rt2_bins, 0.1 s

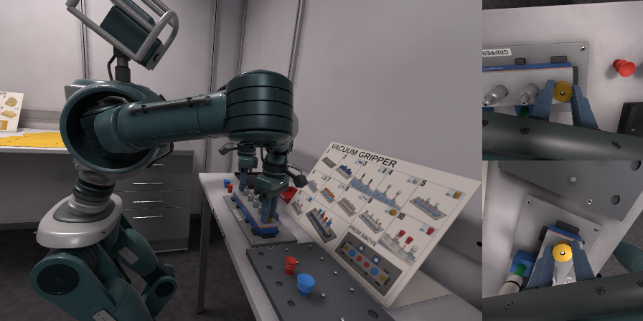R 421 -204 51, -1 0 -100, -81 -59 0, 25. L 418 25 52, 0 1 -100, 27 96 1, 25. Base. Camera 149 -727 345, 31 92 -24, 95 -29 10

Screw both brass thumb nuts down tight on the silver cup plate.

0 128 128 128 128 128 84 215 128 128 128 128 128 84 215 128 128 128
